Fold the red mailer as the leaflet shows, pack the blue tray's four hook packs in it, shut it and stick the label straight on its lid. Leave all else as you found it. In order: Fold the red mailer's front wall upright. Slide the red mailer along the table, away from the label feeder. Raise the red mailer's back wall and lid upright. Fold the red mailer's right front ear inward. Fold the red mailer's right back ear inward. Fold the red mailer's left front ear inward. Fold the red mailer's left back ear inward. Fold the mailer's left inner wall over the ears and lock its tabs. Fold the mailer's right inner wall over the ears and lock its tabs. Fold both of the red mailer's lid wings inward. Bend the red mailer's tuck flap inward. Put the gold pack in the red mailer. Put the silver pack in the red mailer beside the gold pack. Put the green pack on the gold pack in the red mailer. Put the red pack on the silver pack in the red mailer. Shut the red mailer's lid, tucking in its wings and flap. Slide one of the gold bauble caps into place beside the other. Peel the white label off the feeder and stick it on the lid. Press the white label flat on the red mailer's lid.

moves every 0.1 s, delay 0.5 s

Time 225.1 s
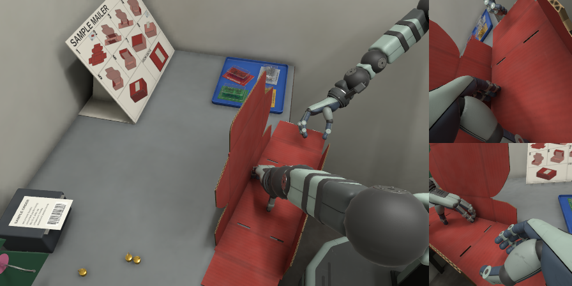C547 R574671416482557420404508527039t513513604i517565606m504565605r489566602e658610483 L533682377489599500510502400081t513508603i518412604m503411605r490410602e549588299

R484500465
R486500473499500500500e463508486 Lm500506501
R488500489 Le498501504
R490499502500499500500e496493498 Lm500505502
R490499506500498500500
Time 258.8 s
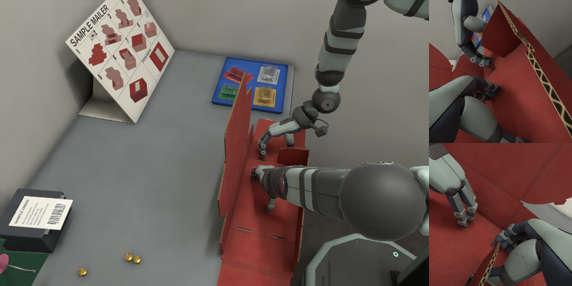C547 R541678404492594467403500524043t512512604i517567606m503568605r490568602e571565416 L533682376489599500510502401081t513507602i518411604m503410605r490410602e547582305

hold
Rt501498500
Rt501498500
Rt501497500
Lm502501501
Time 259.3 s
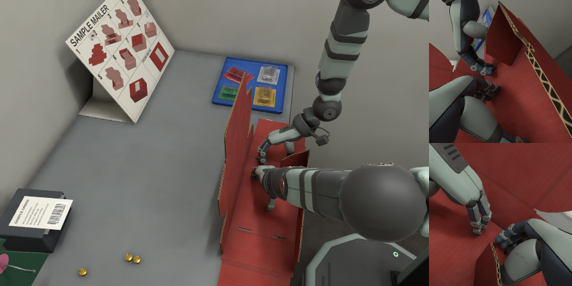C547 R541679398492594467403500524042t513513604i517567606m503568605r490568602e570565414 L533682376489599501510502401081t513507602i518411604m503410606r490410602e547582305

hold
Rt501497500
Lm501501500
hold
R500500501t500498500
hold
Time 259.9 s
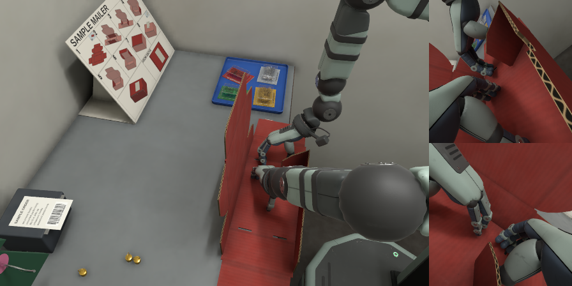C547 R541679398492594467403500524043t513512604i517567606m503568605r490568602e570565414 L532682376489599501510502401081t513507603i518411604m504410606r490410602e547582305

hold
hold
hold
Rt500499501
hold
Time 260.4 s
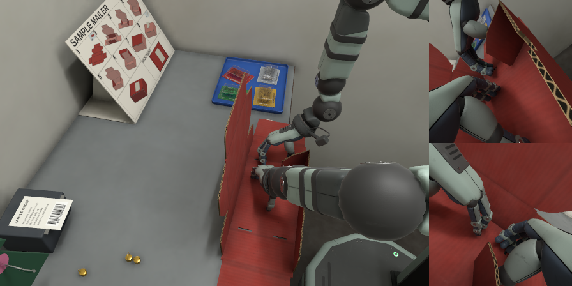C547 R541679398492594467403500524044t513511604i517567606m503568605r490568602e570565414 L532682376489599500510501401081t513507603i518411604m504410605r490410602e547582305

hold
Rt500499500 Lm501502501
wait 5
Rt500500499 Lm501502502
hold
hold
hold
Lm500502501
hold
Rt501500501
hold
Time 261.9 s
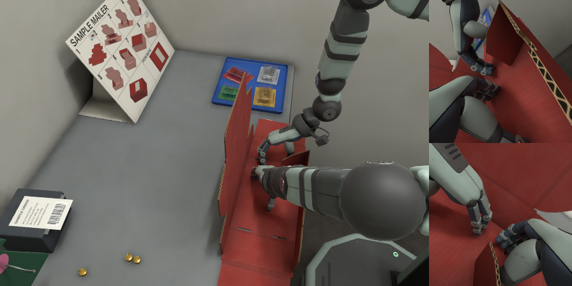C547 R541679398492594467403500524044t512511604i517567606m503568605r490568602e570565414 L532682376489599501510502401081t514507603i518411604m504410606r490410602e547582305

hold
hold
Lm501502500
hold
hold
Rt501499500
hold
Rt502499500
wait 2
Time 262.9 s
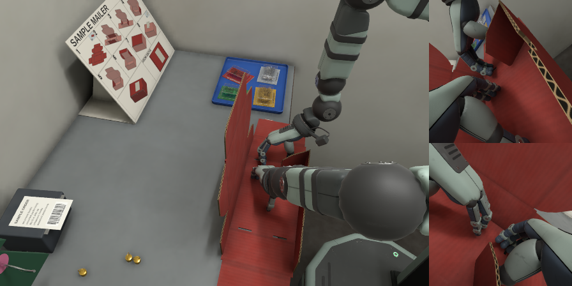C547 R541679398492594467403500524044t512511605i517567606m503568605r490568602e570565414 L533682376489599500510501401081t513507603i518411604m503410605r490410602e547582305

hold
hold
hold
Rt501500499 Lm501502502
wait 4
Rt500500501
hold
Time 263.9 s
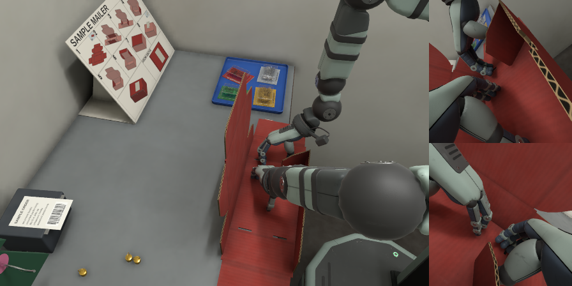C547 R541679398492594467403500524044t513511604i517567606m503568605r490568602e570565414 L533682376489599500510501401081t513507603i518411604m503410605r490410602e547582305

Lm501502501
hold
hold
Lm501502500
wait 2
Rt500499500
Lt501499500
R501500501t500498500i500501500m500501500r500501500
R504501513
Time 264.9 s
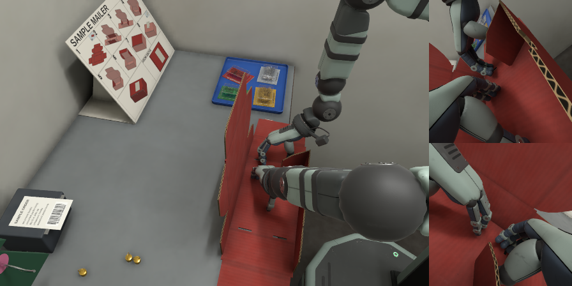C547 R541679398492594467403500524044t513511605i517567606m503568605r490568602e570565414 L533682376489599500510501401081t513507603i518411604m503410605r490410602e547582305

R507502527
R509501535t500498500i500502500m500502500r500502500 Lm501502501
R508500536 Lm501502502
R504500534t500498500i500502500m500502500r500502500
R498500533
R495499533t500498500i500502500m500502500r500502500
R493499532
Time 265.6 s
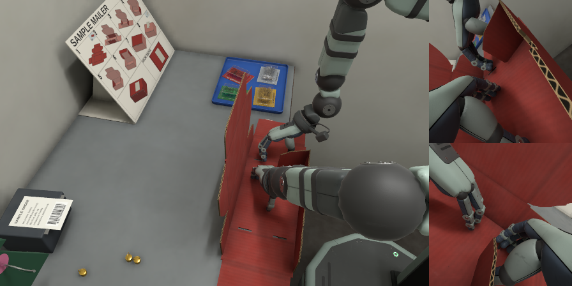C547 R543679406492594467403500524046t513510605i517568606m503569605r490569602e571566420 L532682376489599500510501401081t513507602i518411604m503410605r490410602e547582305

R481500526
R469501518 Lm501502501
R472500505
R483500492
R490500483e496500485
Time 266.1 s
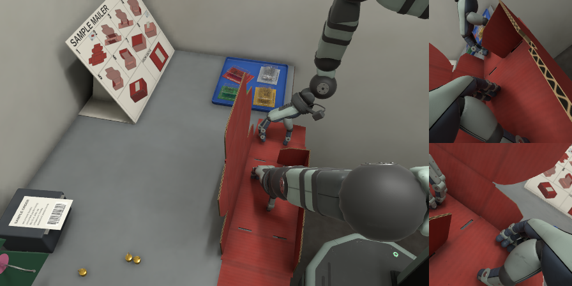C547 R543679424492594467403500524051t513508605i517571606m503571605r490571602e573568431 L532682376489599501510502401081t513507602i518411604m503410606r490410602e547582305

R494499480 Lt501499500
R497499486
hold
Lm501502500
hold
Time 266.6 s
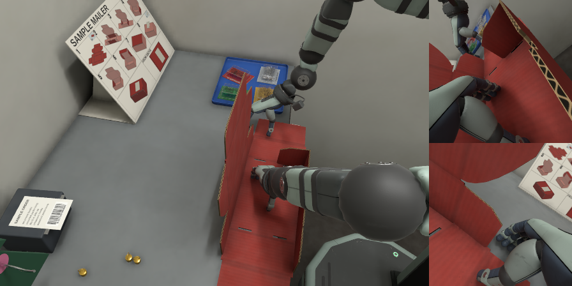C547 R531679428492594466403500524052t513507605i517571606m503572605r490572602e572569429 L532682376489599501510502401081t514507602i518411604m503410606r490410602e547582305

hold
hold
Lm501502501
hold
hold
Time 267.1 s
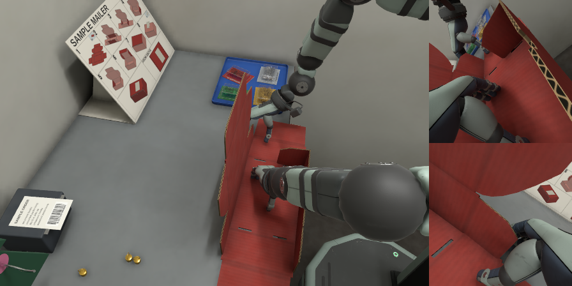C547 R530679423492594467403500524052t513507605i517571606m503572605r490572602e571568426 L532682376489599501510502401081t513507602i518411604m503410605r490410602e547582305

hold
hold
Lm501502502
hold
hold
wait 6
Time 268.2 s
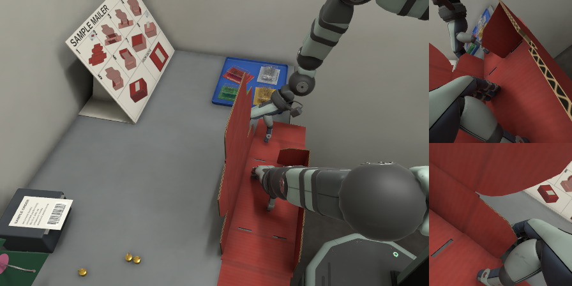C547 R530679423492594467403500524052t513507605i517571606m503572605r490572602e571568426 L532682376489599501510502401081t514507602i518411604m504410605r490410602e547582305

hold
Lm500503501
R502500500
R507500499
R513500498
R516500496
R517501493
R516501490
R514500488
R512500487
R510500486
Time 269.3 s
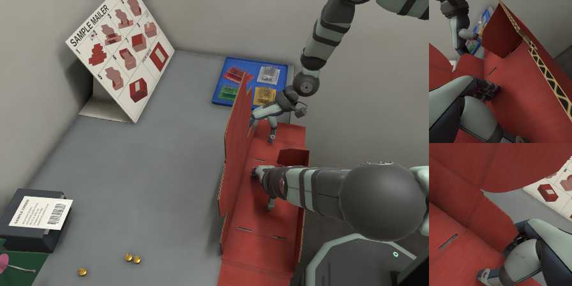C547 R535679422492594467403500524052t513507605i517572606m503572605r490572602e572568426 L533682376489599501510502401081t513507602i518411604m503410605r490410602e547582305

R508499484
R506499484i501499500
R503499484 Lm501502500
R502500484
R500500484
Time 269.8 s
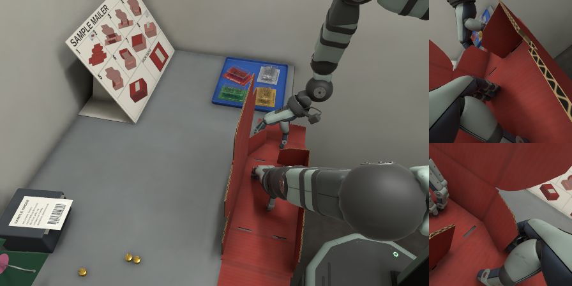C547 R542679416492594467403500524052t513507605i517573606m503572605r490572602e571567424 L533682377489599501510502401081t513507602i518411604m503410605r490410602e547582305

R498500484i501500499 Lm501502501
R496500486
R495500488
R493499488i501500500
R492499489 Lm501502502
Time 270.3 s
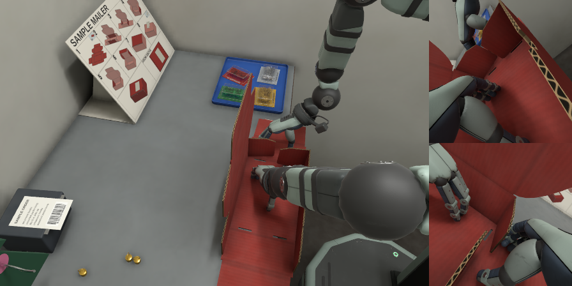C547 R543679408492594467403500524052t513507605i518572605m503572605r490572602e571566419 L533682377489599500510501401081t513507602i518411604m503410605r490410602e547582305

R495499493
Ri500500501
Ri500501501
Lm501503501
hold
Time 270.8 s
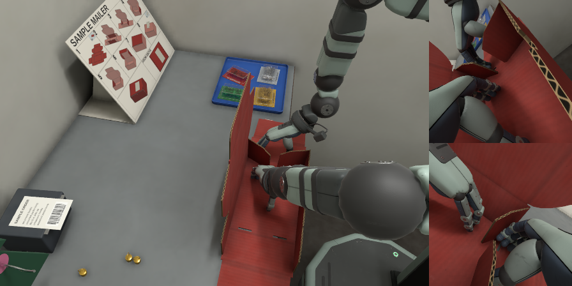C547 R540679401492594467403500524052t512507605i518571605m503572605r490572602e570566415 L533682376489599500510501401081t513507602i518411604m503410605r490410602e547582305

hold
Rt501499499
hold
Ri500502500
Rt501499500
hold
Lt502499500
hold
Ri501502499
Rt501500501i501503499
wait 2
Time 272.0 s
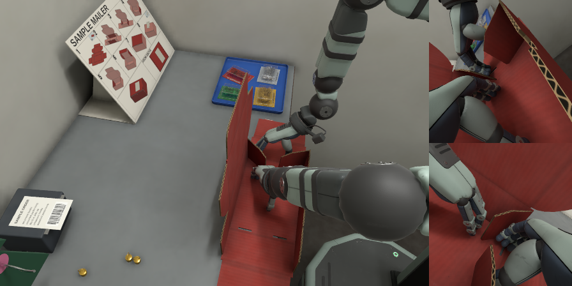C547 R540679400492594467403500524053t513506604i518571606m503572605r490572602e570565415 L533682376489599501510502401081t513507602i518411604m503410605r490410602e547582305

Ri500502500
hold
hold
Rt500499500i500502501
Rt499500500 Lt501497502i500502501m501507501r500502500
R502499504i500501501 L503502497498499499500t501497501m501506501
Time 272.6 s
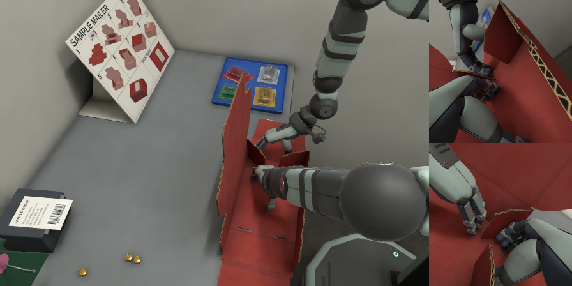C547 R540679400492594467403500524053t513507605i518572605m503572605r490572602e570565415 L532682376489599501510502401081t514507602i518411604m503410605r490410602e547582305

R505497509 L503493494498498499500t501496502m501510501r500504500
R507495513t501506500i500496500m500498500 L501485493499497499500t501498501i500502501m501507501r500502500
R509495514t501514499i500491499m500496500 L499479495500496499500t499501502m500504500r500503500
R510496514t501521497i499487498m500494499 L500478495500496499500i500502500m499497499r500501500
R509496515t500497499i500501499m500499500r500498500e500500506 L500479494500497499500i500501500m499498499
R506491511501496500500t500487500i500508500m500505500r500502500 L501481492500495498500t499499500i500503500m499499499r500502500
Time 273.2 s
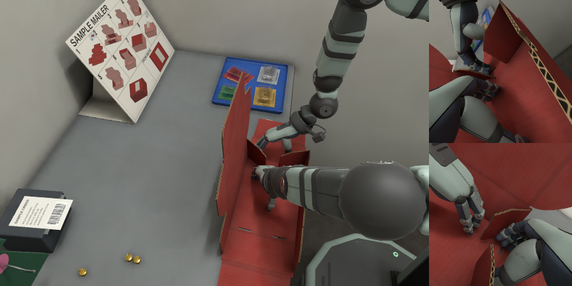C547 R540679402492594467403500524053t512507605i518573606m503572605r490572602e570565416 L533681375490599499511500401079t514505603i518412605m504415606r490412602e547580304

R502485502504490500500t499487501i500507501m500504501r500499500 L502483488501491496500t499496501i500501501m500501500r500504500e503491483
R500480496506487500500t500496500i500500501m500499500r500497500 L501484484502488496500t500486502i499507502m500505500
R499478493506486500500t500499500i500499500m500499500r500498500 L501484481502488495500t500498500i500503500m500502500
R499478494506486500500t500496500i500503500m500503500r500503500 L502483481502488495500t500499499m500503500r500503500
R499479496506485499500i500503499m500504500r500503500e506480496 L503484482501488495500i500500499m500502500r500503500
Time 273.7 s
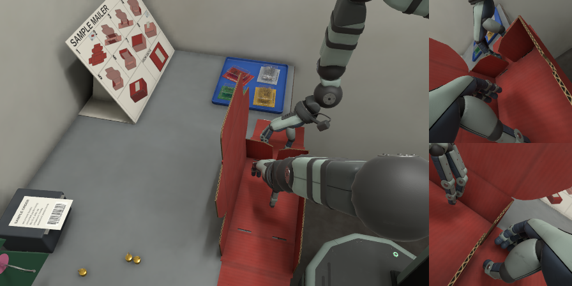C547 R544675410492594467402500522042t513514604i517568605m503569605r490572602e571563419 L532670372492600499519500402077t513505605i518415605m503417605r490415602e547571299

R500479496505485499500t500497500i500503500r500503500 L502484483501488495500t500500499i500502499m500504500r500505500
R499478497505486500500m501500500r499500500 L501484482502488495500t500497500i500504500
R498485492505486501500t500497500i500504500m500503500r500503500e506487495 L501488481503488496500i500504500m500503500r500503500
R496494486505486502500i500503500m500502500r500501500e503495501 L502496479503487497500t500494500i500503500m500502500r500503500
R494500482505485503500i500503500m500503500r500504500 L504501478504485497500t500483500i500509501m500505500
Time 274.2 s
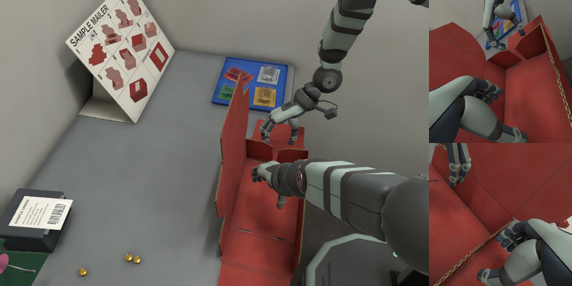C547 R543664407500597477400499496053t513506604i517572605m503573605r490573602e574552414 L533661363501600501541501409068t513500605i518420606m503420605r490420602e550566287

R493501482504485503500t500498500m500501500r500501500e498503498 L505502478504485497500t500499500i500502500m500502500
R494501482504485503500t500497500i500503500m500503500r500504500e498503502 L506502477504486496500t500500499r500502500
R495501482504486503500t500497500m500501500r500502500e499503503 L506501478504486497500i500497499m500501500r500501500
R496502481504486503500t500497500i500503500m500503500r500504500 L506502478504485497500i500501500m500502500r500503500
R497501482505485503500t500497500i500503500m500501500r500502500e498504497 L505502478504485497500t500495500i500503500r500503500
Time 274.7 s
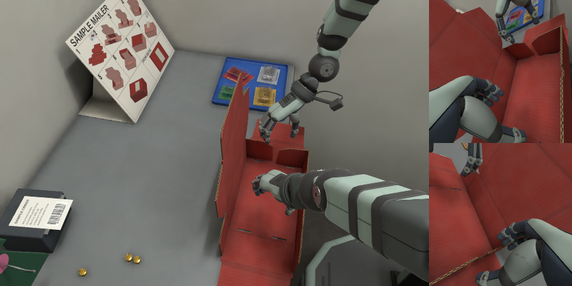C547 R541659402503599487405499469060t513503604i518576605m503575605r489575602e576546412 L534657352508599508562502422055t513493605i518426606m504425605r490425602e555564274

R497501482505485503500m500504500r500503500e498503501 L505502479505486497500t500499500i500501500r500502500
R496501484504486503500t500497500i500503500m500501500e498504503 L506502479505486497500t500497500r500503500
R496501484504486503500m500504500r500503500 L506502479504485497500t500492500i500504500m500503500
R496500483504485504500t500496500i500504500m500501500r500503500e498504496 L506502479504485497500t500499500i500501500m500502500
R497500482504485503500t500498500i500502500m500504500r500504500e498505500 L506502477504485497500i500504500m500504500r499502500e523510479
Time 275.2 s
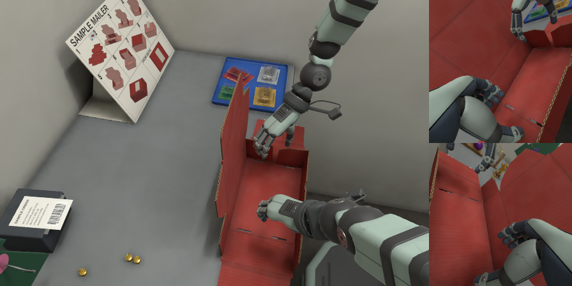C547 R538660392500600496418498443067t512499604i518580605m503578605r489579602e576547411 L536658340510598519581503442052t513492604i518428606m504428605r490428602e563568261

R496500483504486503500t500495499i500504499m500507500r500506500e498505501 L508502476504486497500t500497500m500502500
R497507487503490503500t500495499i500505499m500508500r500506500 L507507485503490498500t500501500
R500518492501495501500r500505500 L505515498501495499500
R500527496 L503522505
R499530498500500500500 L502524508
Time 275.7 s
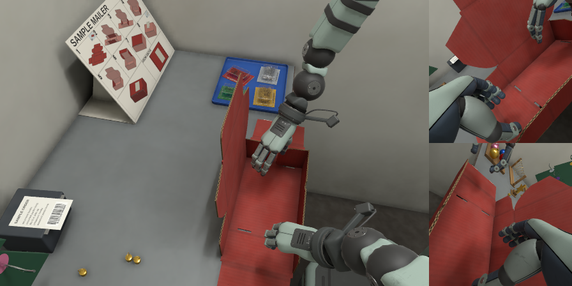C547 R535660383494600504436499423076t512494604i518585605m503582605r489583602e575548410 L539659328509595530594501467045t513488604i518430605m504431605r490431602e574573249

R499530497e492529502 L502524507
R500528496e494531510 L503523507
R500522498 L503518507
R500513500 L502510505
R500507501 L501503503
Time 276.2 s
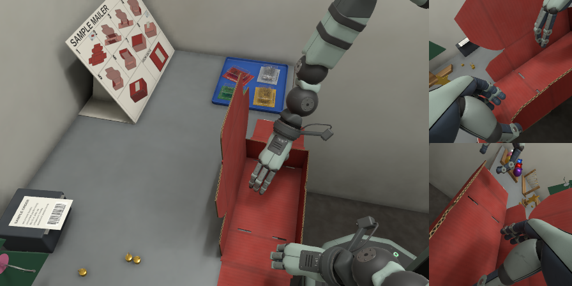C547 R533671378492600506444501417080t512489603i518590604m503589605r489590602e572558409 L541668326509594533597500476044t513488604i518432605m504432605r489432602e573578250

R501507501 L501503502
R500507501 L501503502
R500509502 L501504502
R500510502m500502501 L501504502
hold
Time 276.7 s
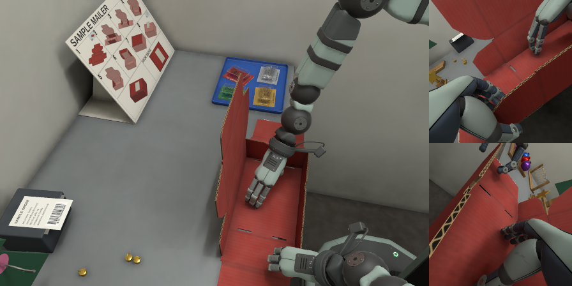C547 R533681377492599506444501417080t512489603i518590604m503589605r489590602e570569412 L541677328508594533597500476044t513489604i518432605m504432605r489432602e568583254

hold
Rm499503501 L499500500
Rt500502501m499504502
Rm498505502
hold
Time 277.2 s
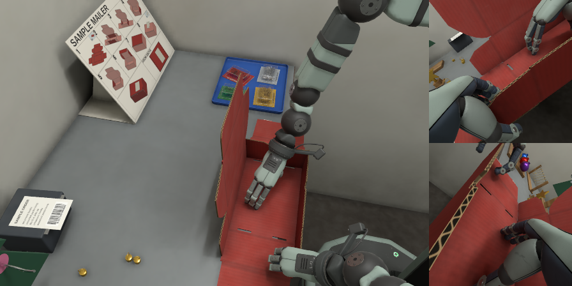C547 R532682377490599504444498417080t512488603i518590604m504588604r489590602e570571412 L542678329508594533597500476044t513489604i518432605m504432605r489432602e567584256

Rt500503501m498506501 L499500501
Rm498506501
L499500501
Rm498507501
Rm497507501
L498500500
Rm497508500 L491502500
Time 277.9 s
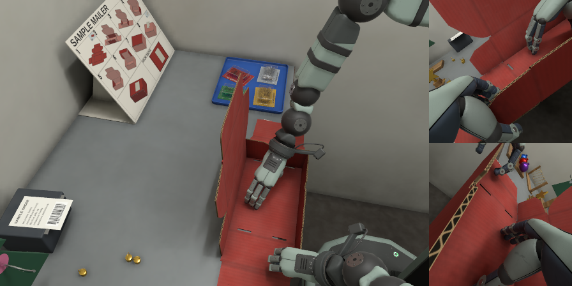C547 R532682377489599504444497417080t513489603i518590604m504588605r489590602e570571413 L542678329508594533597500476044t513489604i518432605m504432605r489432602e567584256

L484503500
Rt501502501m497508499 L482503503500499500500
Rm497508499 L483501506
L485500509
Rt500504501m499502500 L486499511500500500500
Rm500501500 L487499513
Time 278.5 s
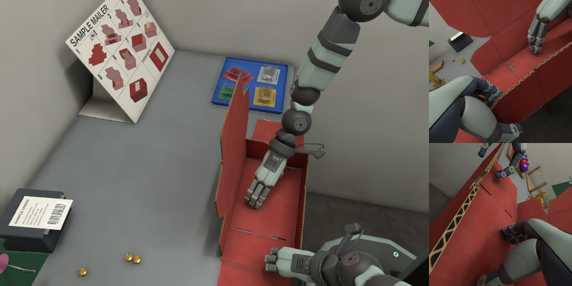C547 R532682377489599503444497417080t512489603i518590604m504588606r489590602e570571413 L538679329508594533597500476044t513489604i518432605m504432605r489432602e565584257

Ri500499500m500500501 L489500515
Rm501499501 L491500516
Rm501498501 L494499516t501498501
Rt501505502m501497502 L497499516
Rm501496502 L498500517
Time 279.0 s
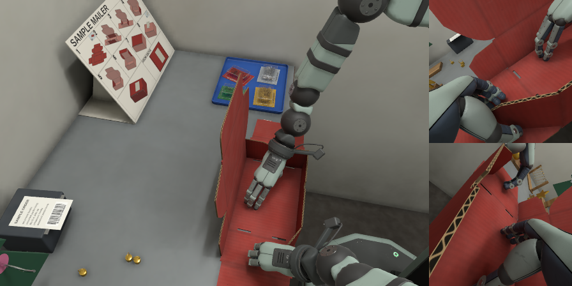C547 R532682377490599505444498417080t512488603i518590604m502594604r489590602e569571412 L530679334508594533597500477046t512490604i518432605m504432605r489432602e561583263

Rt501506502m501495502 L500500517t502498500
L502500516
Rt500506502m502494502 L505500515e497505508
Ri500499500m502493502 L506500513
Rm502492502 L506500511
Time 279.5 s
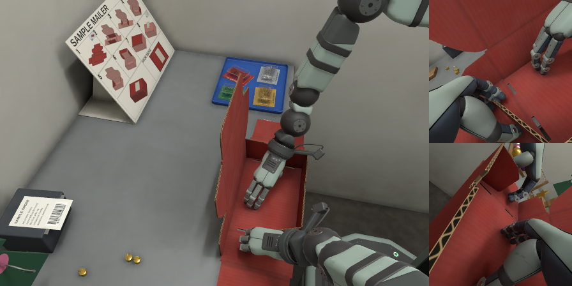C547 R532682377490599504444498417080t513488603i518589604m502594605r489590602e570571412 L527679342508594533597500476045t512489605i518432605m504432605r489432602e556584271

Rt500507502i500498500 L506500509
Ri500497501m502491502 L504499506t502500499
Ri500496501
Rt499508502i500494502m501490502
Ri500494502m501490503 Lt503502500
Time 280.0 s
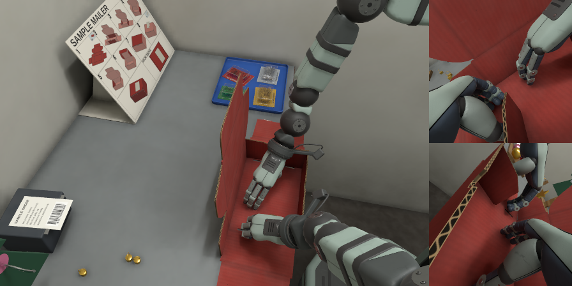C547 R532682376490599504444498417080t513488603i518589604m503593604r489590602e569571412 L530679350508594533597500477043t512488605i518432605m504432605r489432602e554585276

Rt499509502i500492502m501489502
Rt500510503i500492502m502489503
Ri500491502m502489502 L501501501
Ri500491502m502489502 Lt501502501
Rt500509502i499490502m502489502
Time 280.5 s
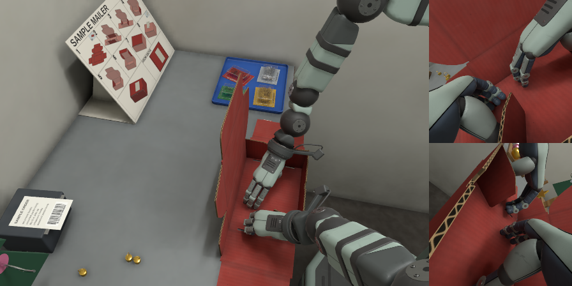C547 R531682376490599504444498417080t513488603i518587604m503592604r489590602e569571412 L530679351508594533597500477043t512487604i518432605m504432605r489432602e553586276

hold
Ri499490502m502489502 Lt500502500
Rt501508502m502489502
hold
Rt501508502 Lt500502500
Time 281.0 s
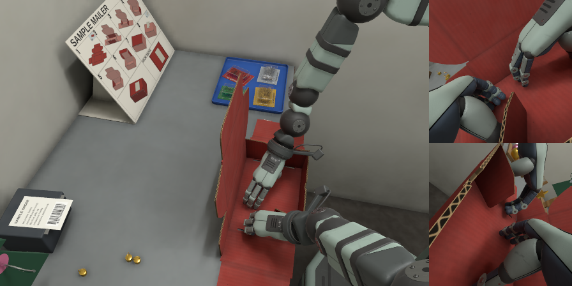C547 R531682376490599504444497417080t512490603i518585605m503591605r489590602e569571412 L531679351508594533597500477044t514488605i518432605m504432605r489432602e553586277

Rm502489502 Lt500502500
Rt502508502
Rm502489501 Lt500502500
hold
Lt499502500
Rt502508502i500491502
hold
Lt500502500
Rm500491502
Rm500492502 Lt501502500
hold
Rt502507501i500492501
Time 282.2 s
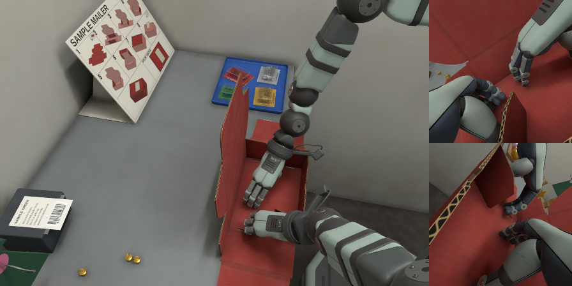C547 R531682376490599504444497417080t512491603i517584606m504588605r489590602e569571412 L531679351508594533597500477045t512489604i518432605m504432605r489432602e553586277

Rt502506501
Rt502505500m500493501
Rt502504500
Rt502503500 Lt501502500i500499500m500499500r500499500
R505510504 L497499492
Rt503503501 L492499478t502503500
Ri501491502m500493501 L489499469t501504500i500499500m500499500r500498500
Rm500494501 L489499467t500501500r500499500
L486498469t499501500i500498500m500498500r500498500
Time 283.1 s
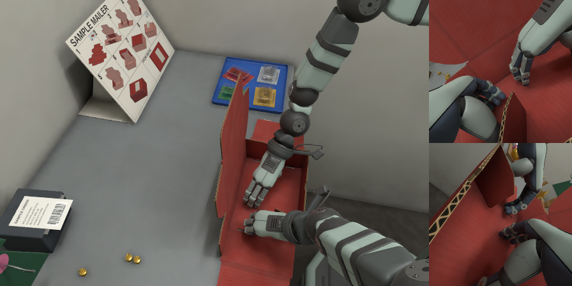C547 R531682376490599504444498417080t512491603i517583605m504589605r489590602e569571412 L531679351508594533597500477045t512489604i518432605m504432605r489432602e553586277

L482498471t499499500
Rt503503500i501492501m500495501 L481499472t500501500i500497500m500497500r501498500e509498486
Rm500496501 L481499474t500501500i500498500m500498500
L474498483
Rt504503501 L464498497r500499500
